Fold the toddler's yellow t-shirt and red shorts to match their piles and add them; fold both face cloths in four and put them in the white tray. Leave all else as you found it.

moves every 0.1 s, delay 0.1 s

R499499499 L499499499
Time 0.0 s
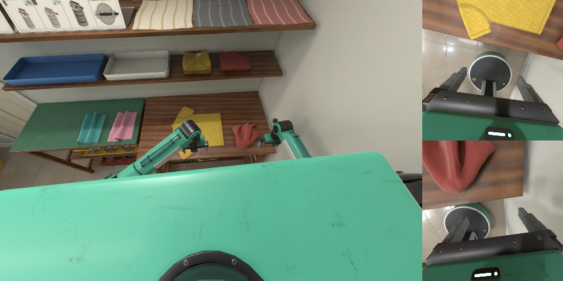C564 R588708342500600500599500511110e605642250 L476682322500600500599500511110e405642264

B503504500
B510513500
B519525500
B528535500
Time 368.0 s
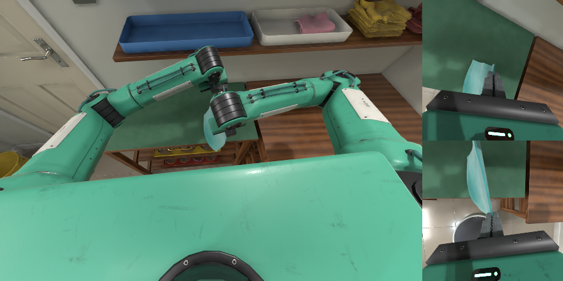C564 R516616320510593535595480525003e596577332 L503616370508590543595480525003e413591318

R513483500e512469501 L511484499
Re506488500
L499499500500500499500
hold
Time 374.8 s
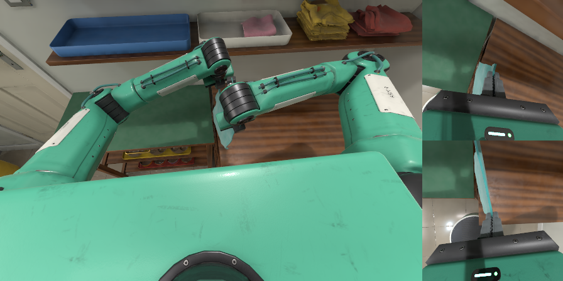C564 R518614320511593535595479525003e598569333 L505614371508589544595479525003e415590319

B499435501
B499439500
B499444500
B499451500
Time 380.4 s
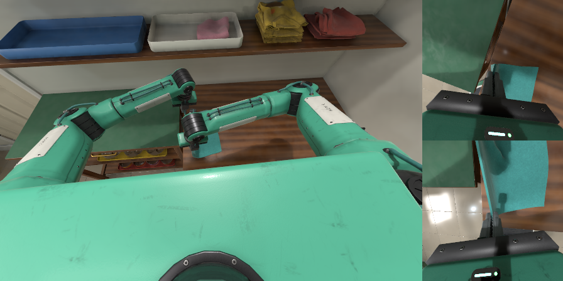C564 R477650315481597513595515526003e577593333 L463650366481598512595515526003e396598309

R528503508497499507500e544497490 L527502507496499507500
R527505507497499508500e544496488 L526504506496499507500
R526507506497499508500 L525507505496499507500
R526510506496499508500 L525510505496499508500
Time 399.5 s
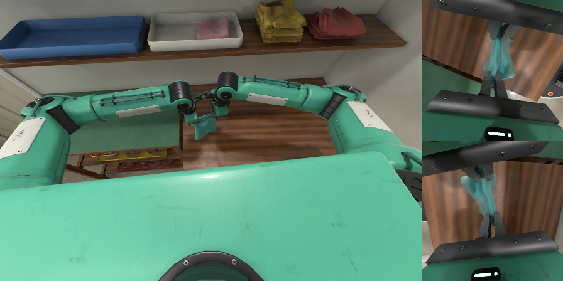C564 R499640351478596516474479594008e602591325 L479640345512596524525521405008e383586307

R489459500513502502500e495485509 L487459501513501503500
R486451500516503502500e492481512 L485450502515502503500
R486453500515503502500 L486453503515502503500
R487454501515502503500 L486455505515502503500
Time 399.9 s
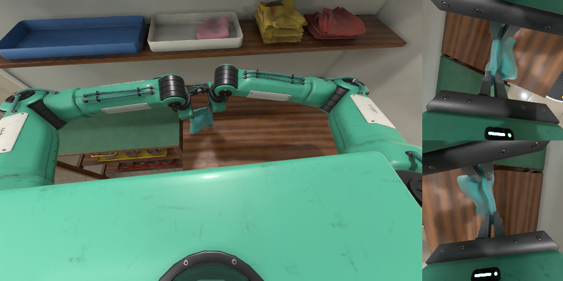C564 R494622351475591534478461589008e599584329 L474622346509590542522539411008e377577307

R488454502515502503500 L487455506515502503500
R489454504516502503500 L487455507516502503500e489474497
R489456505516503502500 L487457507516502503500e487476495
R488459506515503502500 L487459508515502503500
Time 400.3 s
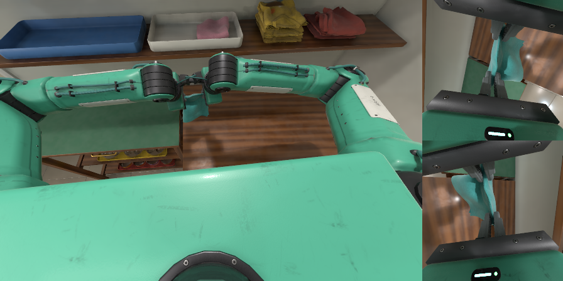C564 R488603353473580554483441579007e594577333 L468604349508579561517559421008e372567305

R488460507515502502500 L487460509515502503500
R489461508516502503500 L489462510515502503500
R491462509516502503500 L490462511516501503500
R492463510515503503500 L490462512516502503500
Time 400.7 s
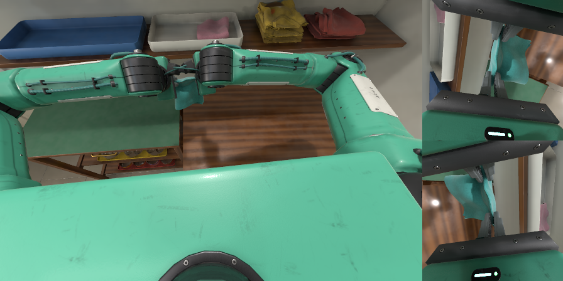C564 R484587357472565571487425564007e588570337 L463588353507565576512575435007e368560302

R492465511515503503500 L489464512516502503500
R492466511516503502500e490483505 L489466511515502503500e489488492
R493467511516502502500 L491466512515502503500e490488491
R493468511515502503500 L491467512515502503500
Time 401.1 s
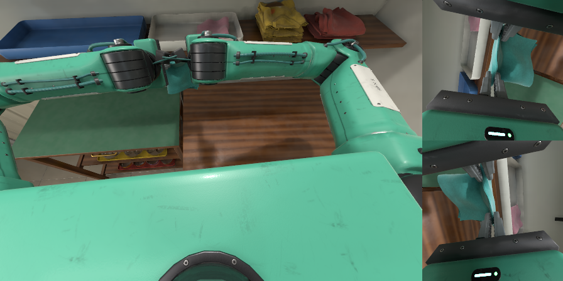C564 R480573362472547584492412547007e583563339 L459573359508547588507588452007e364555299

R493469512515503503500 L491468512516502503500
R494469512516503502500 L491469513516501503500
R494471512516502502500 L491471514516501502500
R495472514516501502500 L492473515516501502500
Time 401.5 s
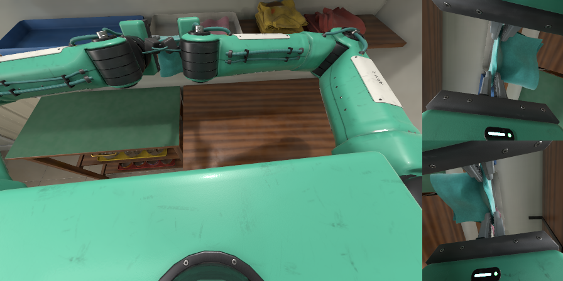C564 R476558368474524593498403524007e579558340 L455559366509524597502597476007e360553295

R495474516515501502500e498489501 L492474517516500502500e496502496
R495476519515501502500 L493475519515500501500e497501497
R495476521516501501500 L494476521515500501500e499503499
R496478522516500501500e499497501 L494478522516500501500e500506500
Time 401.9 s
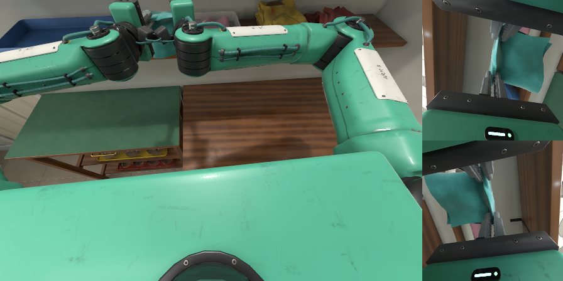C564 R473549375474505596500400505007e578553341 L453549373509506599500600494007e359553293

R496481522515500501500e500497500 L495481521515499501500
R499488515509500501500 L497488513510499501500
hold
R502499499501500500500
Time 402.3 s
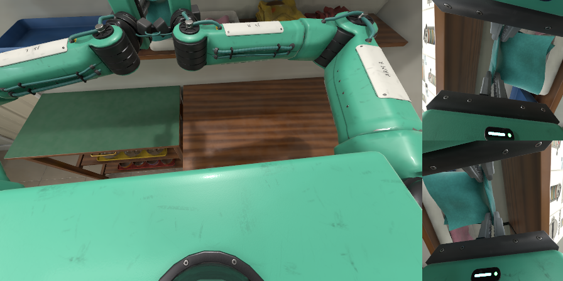C564 R472543381474492596501400492006e578552340 L451543379509492599499600508007e359554293

hold
L500500499500500500500
hold
hold
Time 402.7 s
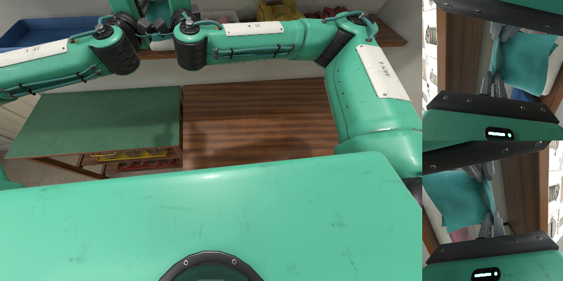C564 R472543381474492596501400492006e578552341 L451543379509492599499600508007e359554293

hold
hold
hold
hold
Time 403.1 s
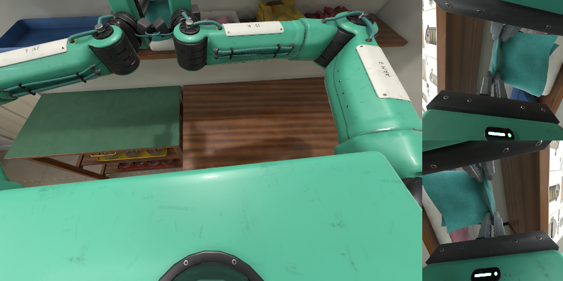C564 R472543381474492596501400492006e578552341 L451543379509492599499600508007e359554293

hold
hold
hold
hold
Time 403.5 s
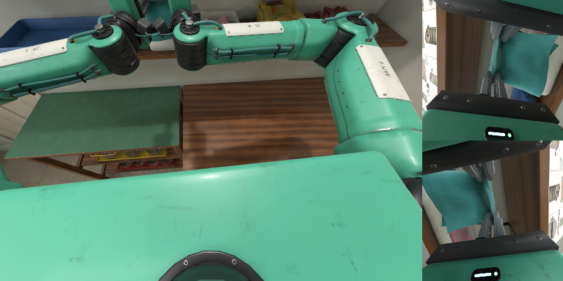C564 R472543381474492596501400492006e578552341 L451543379509492599499600508007e359554293

hold
hold
hold
hold
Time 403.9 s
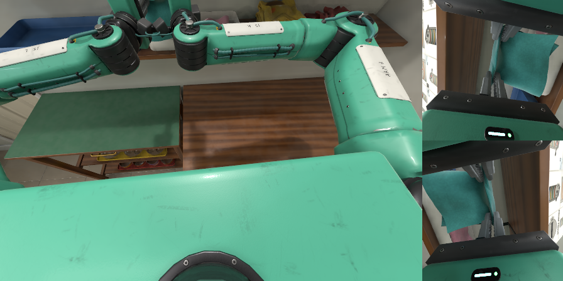C564 R472543381474492596501400492006e578552341 L451543379509492599499600508007e359554293

hold
hold
hold
hold
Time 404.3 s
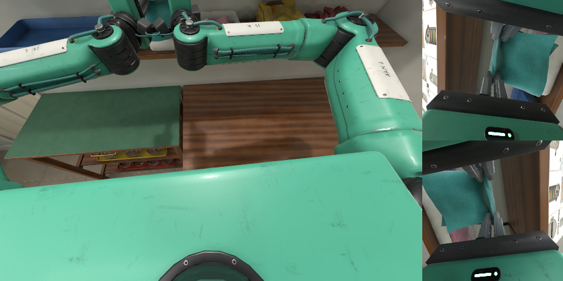C564 R472543381474492596501400492006e578552341 L451543379509492599499600508007e359554293

hold
hold
R502497505502501500500 L500498505502500500500
R502495511503501500500 L499496511503500500500
R501496517504500500500 L499497517503499500500
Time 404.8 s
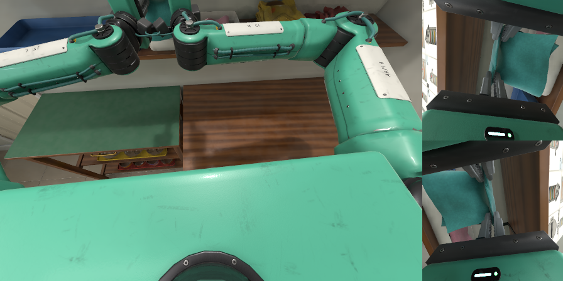C564 R472542382474490596501401490006e578552341 L451543380509490599499599510007e359555294

R501498520504500500500 L498498521503499500500
R500499526 L498499527
R499500530e497501501 L497499531e507502508
R498501536e495500501 L496500536501500500500e511499511
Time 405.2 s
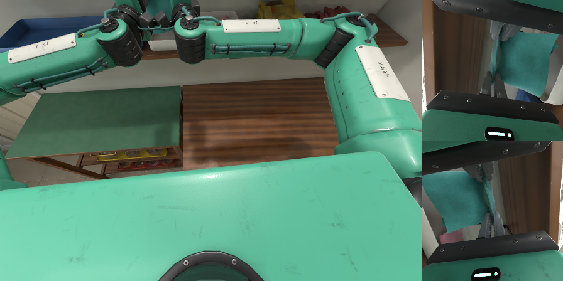C564 R470542394474486596501401486006e578553341 L450542392509487599499599513006e362556297

R498502540e495500501 L497501539
R499502541 L497502540
R499501541 L497502540
R499503539498500500500 L496502538498500500500
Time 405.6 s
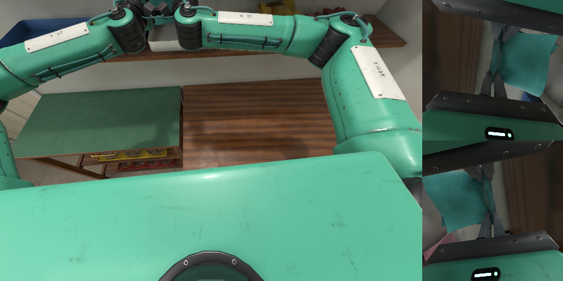C564 R469543411474486596501401486006e575553341 L448543409509487599499599514006e367556301

R499504538496500500500e489500502 L496502537496500500500
R500505535495500500500e488498502 L497502534496499499500
R501505532495500500500 L498504532496499499500
R502507526495500500500 L498507526495500500500
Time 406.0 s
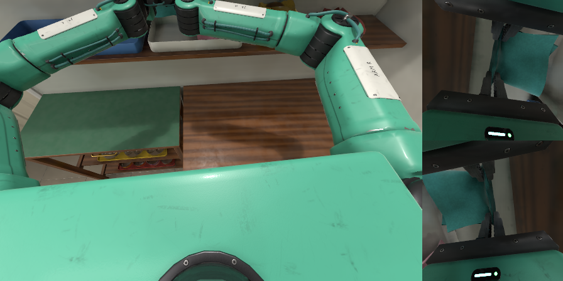C564 R467545426474492596501400492006e570553342 L447545424509492599499600508006e373555307

R502509520495501500500 L498509519494500500500
R501512511492501499500 L498511511492499499500
R501514505490500499500 L498513505490499499500
R502516502489500499500 L499516501489500499500
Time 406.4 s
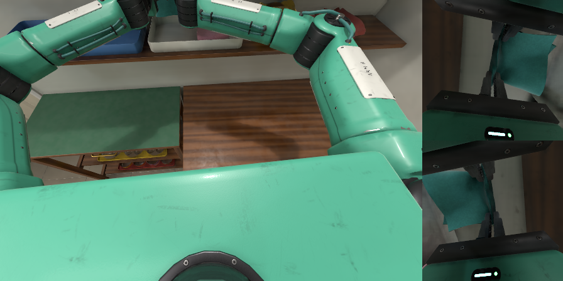C564 R467549432474502596500400502006e567552342 L446549430509503600500600497006e376552309

R502520501488501499500 L500520501489500499500
R502521501488501499500e496501500 L500522501488499499500e505490503
R503521500488500499500e497497500 L500521500488499499500e505491503
R503519496488500499500 L501518496488500499500e504489502
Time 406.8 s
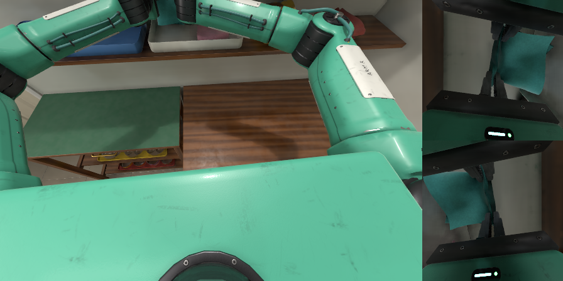C564 R467557432474517595499402518006e566551342 L446557431509518598501598482006e377549309

R504516492488501499500 L502516490488500499500
R504513485488501499500 L501513484488500499500
R504513480488500499500 L501514479488499499500
R504513478488500499500 L502515477488499499500
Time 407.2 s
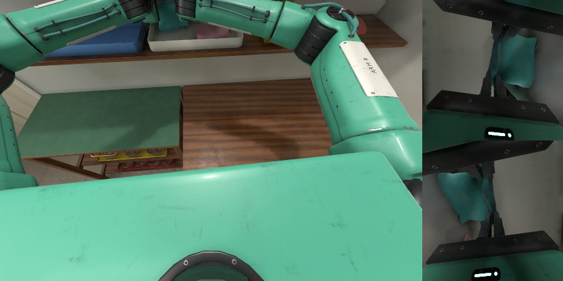C564 R467563427474533591497406533006e568550342 L447563425509533594503594466006e375544308

R505515478488500499500 L502515477488500499500
R504516478488500499500 L502516477488500499500
R503516478488501499500 L502516477488500499500
R503515479488501499500 L502516478488499499500
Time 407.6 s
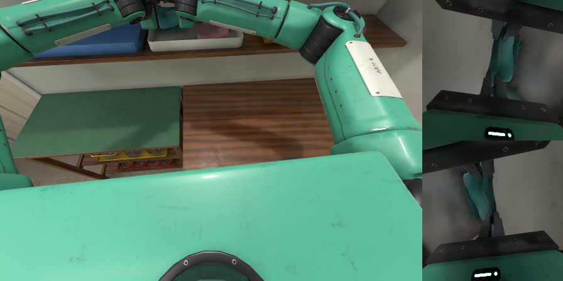C564 R468569418475548584496413548006e570550342 L448569416510548587504587452006e373542305

R503515480489500499500e501500500 L501515481488499500500
R503517484490500499500e500501500 L502516485489500500500
R503517488492500499500 L501517489491500499500
R503516491492500499500 L501517491492500499500e502502502
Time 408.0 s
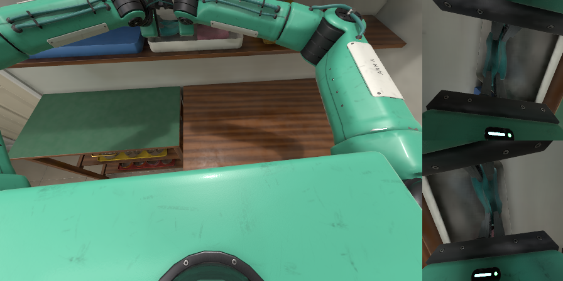C564 R469576412475559577495420560006e571550342 L448576410511560580505580440006e372541305

R502511492493500499500 L501512492493500500500e503496502
R502505493495501500500 L501507492495499500500e503498502
R502501493497501500500 L501502492497499500500
R502498493 L501499492498500500500
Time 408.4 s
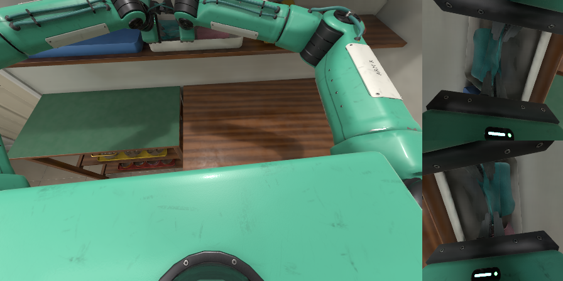C564 R469579409476565572495425565006e571551341 L448579407511565576506575435006e372541304

R502498493498500500500 L501499493498500500500
R502498495
L501499498
hold
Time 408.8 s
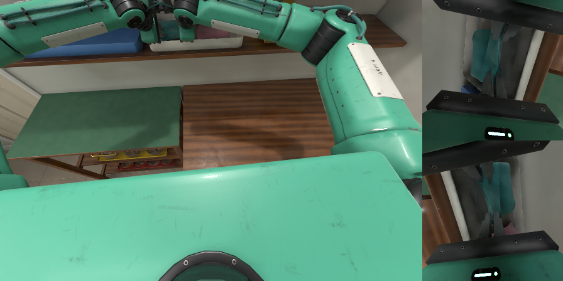C564 R469579407476566571494426567006e571551342 L449579406511566575506575434006e371540304

hold
hold
R502497497 L501499497
R502495496500500500514 L501497495499500500514
R502494496501500500504 L501496496500500501504
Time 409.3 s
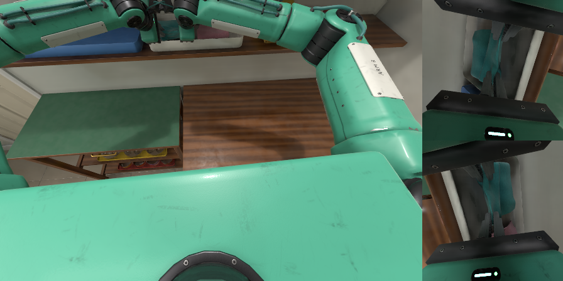C564 R469578407476566571494426567019e572550341 L449578405511566574506574433015e371540304

R501495498 L501495498500500501504
R500496499501501500507 L502495500500500500500
R500496500501500500518 L502495500501500500509
L501497500
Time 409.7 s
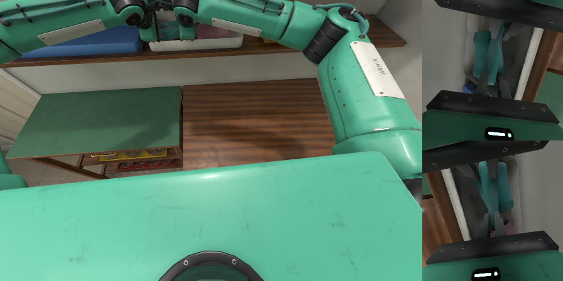C564 R469576407476565572494425566028e572550341 L449577405511565575505575434028e371539304

R501498500 L501497499501500500500
R501498499 L501498499
hold
hold
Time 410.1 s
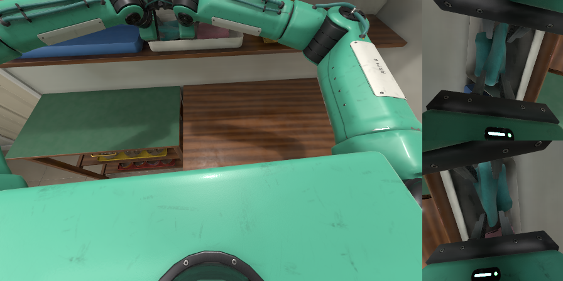C564 R469576407476565572494425565028e572550341 L449576405511565575505575434028e371539304

R501499499501501500500
R501497497503500500500 L501497497503500500500
R500494494506500501500 L500493494506500501500
R500490491507500501500 L500489491507500501500
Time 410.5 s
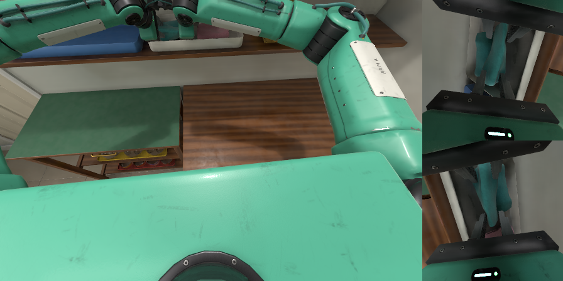C564 R469575406476563574495423563028e572550341 L449576404511563577505577436028e370540303

R501487488507500500500 L500487489507500500500
R501486487507500500500 L501487487507500500500
R501487486507500501500 L501487485507500501500
R502487485507500501500 L502487484507500501500
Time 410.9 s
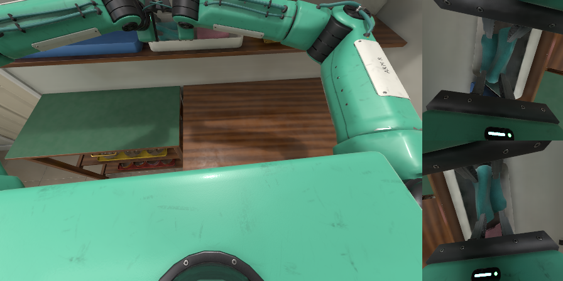C564 R469570401475553581495416554028e574548341 L448570399510554584504584446028e367540300

R503487482507500501504 L503486482507500501504
R503486479506500501500 L503486478507500500500e494497493
R504486476506500500500 L504485476506500500500
R504485472506500500500e504493499 L504485473506500501500
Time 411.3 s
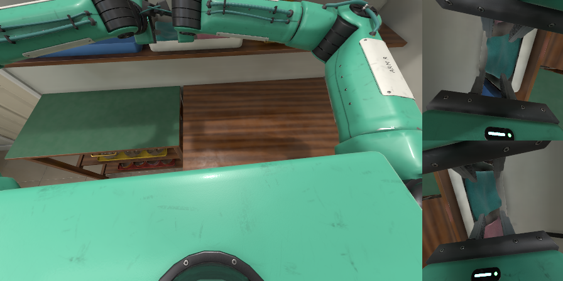C564 R470565394475546585496412547032e577547340 L449565392510546588504588454032e363539296

R504487472506500501500e502493499 L504487474506500501500
R503491481 L504491483
R502497493501500500503 L502497494501500500503
hold
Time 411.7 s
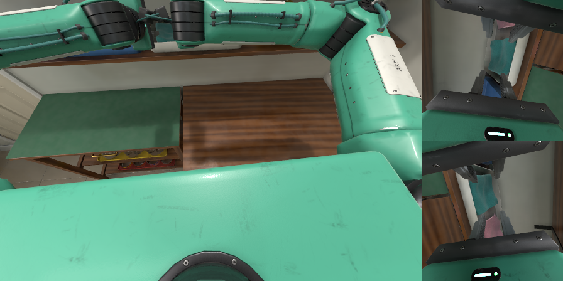C564 R471562385474540588497409541033e578545341 L450562384510540591503591459032e361539295

R501500500500500500495
hold
R501498498 L501498497500500500503
L501498498500500500503
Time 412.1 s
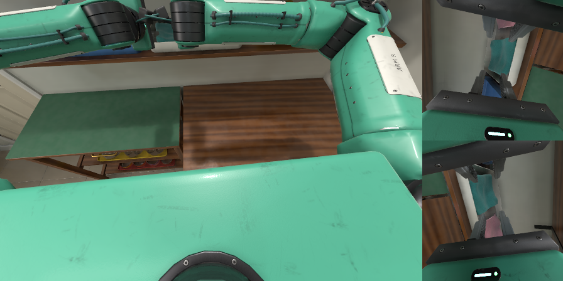C564 R471562385474540588497409541030e578545340 L450562384510540591503591459032e361539294

L501499499500500500495
hold
hold
hold
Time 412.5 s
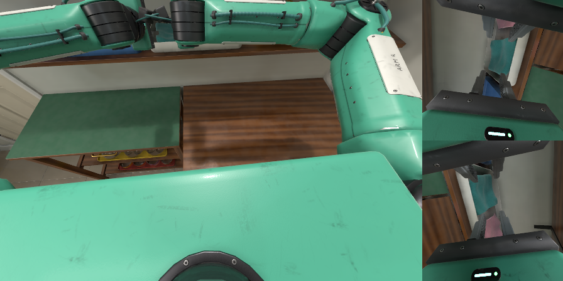C564 R471562385474540588497409541030e578545340 L450562384510540591503591459030e361539294

hold
hold
L502499499
R501499498 L503499498
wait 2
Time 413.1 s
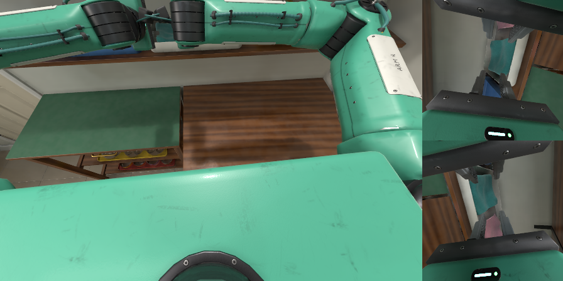C564 R471562385474540588497409541030e578545340 L451562384510540591503591459030e361539294

hold
R505503489499501499504 L501502488499499501503
R508506479498502499508 L502506478497498501507
R510509474497502499500 L503508474497498501500
R511510475496502498503 L503509474497498501504
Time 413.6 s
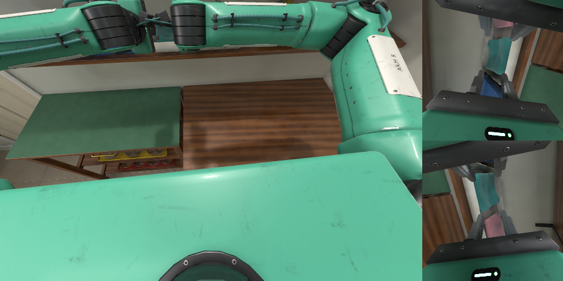C564 R474564378477543587496410543038e579546340 L451564377508543590503590456037e361539294

R513512478496503498500 L503512475496497501500
R514513479497503499504 L503514477496497501504
R515515479497502499500e506504498 L502516478496498501500
R516516479496502499505 L501516478495498501504e500502500
